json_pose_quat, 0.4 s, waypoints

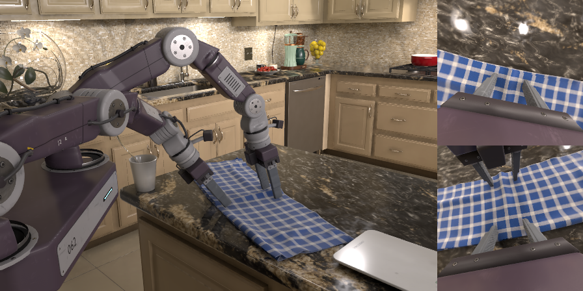R 380 363 19, 53 22 -82, 39 -92 0, 64. L 524 418 17, 24 10 -97, 39 -92 0, 64. Camera 409 -694 480, -3 96 -28, 100 2 -3
{"right": {"position": [0.380, 0.363, 0.019], "rotation": [0.060, -0.934, -0.188, -0.297], "gripper": 0.064}, "left": {"position": [0.524, 0.418, 0.017], "rotation": [0.026, -0.972, -0.195, -0.129], "gripper": 0.064}}

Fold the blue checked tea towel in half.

{"right": {"position": [0.380, 0.363, 0.015], "rotation": [0.059, -0.935, -0.187, -0.294], "gripper": 0.046}, "left": {"position": [0.524, 0.418, 0.013], "rotation": [0.025, -0.972, -0.195, -0.127], "gripper": 0.046}}
